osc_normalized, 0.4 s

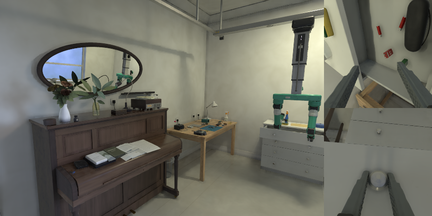R 285 -199 764, 77 1 -64, 0 100 1, 34. L 402 225 926, 64 24 -73, -75 0 -66, 73. Base. Camera -3040 -167 1554, 76 64 -13, 64 -77 0

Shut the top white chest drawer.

[0.000, 0.000, 0.000, 0.000, 0.000, 0.000, 1.00, -0.005, 0.002, 0.003, 0.000, 0.000, 0.000, -0.83, 0.000, 0.000, 0.000]
